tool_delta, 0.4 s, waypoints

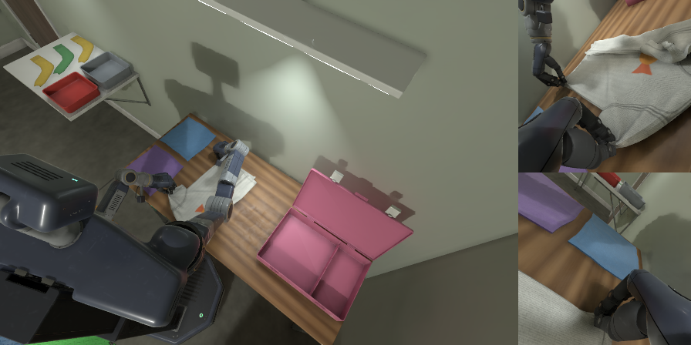R -141 1131 719, -6 100 5, -73 -8 67, 0, tips 15 40 125, 21 51 126, 7 51 125, -13 47 122, -28 49 109. L -366 1125 517, 3 100 1, -93 3 -38, 0, tips 15 -38 125, 22 -52 126, 6 -52 126, -13 -47 122, -28 -49 109. Base. Camera 1161, 5 87 49, 100 -6 0

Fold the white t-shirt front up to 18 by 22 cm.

R500507500499500500501t505537480i497479490m499490494r500500500l500500500 L499503499500500500500t504461480i498521490m500511494r500500500l501499500 B500500500
